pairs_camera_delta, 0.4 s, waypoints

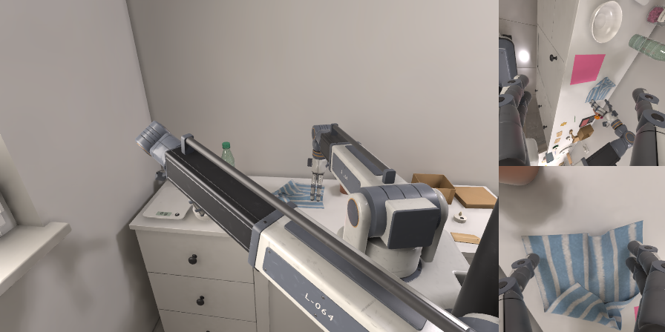R 280 93 1197, 4 88 47, -32 45 -83, 112, tips 0 -64 146, 12 65 147, -12 66 148. L -132 65 851, 33 51 79, -10 -82 57, 126, tips 0 75 145, 12 -74 147, -12 -74 147. Camera 1478, -5 -89 -46

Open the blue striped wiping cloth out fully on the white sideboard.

R: position x=-5 y=-9 z=-2 rotation rx=+1.7 ry=+11.4 rz=+7.9 grip=-21 thumb thumb_x=+0 thumb_y=+10 thumb_z=-1 index index_x=+0 index_y=-13 index_z=-1 middle middle_x=+0 middle_y=-12 middle_z=-1 | L: position x=+0 y=+0 z=-1
